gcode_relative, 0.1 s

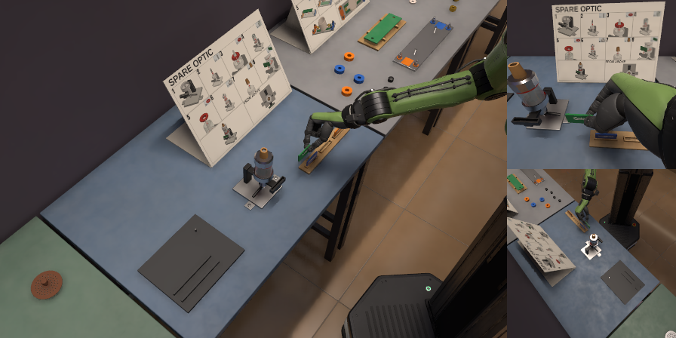R 433 -326 116, 44 34 -83, 58 -81 -3, 0, tips 15 39 124, 17 52 125, 6 45 63, -10 42 56. Base. Camera 640 541 1157, -4 -61 -79, -100 6 0

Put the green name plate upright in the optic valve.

G91 G1 X14.7 Y15.9 Z8.0 A-0.1 B0.6 C0.7 S0.0
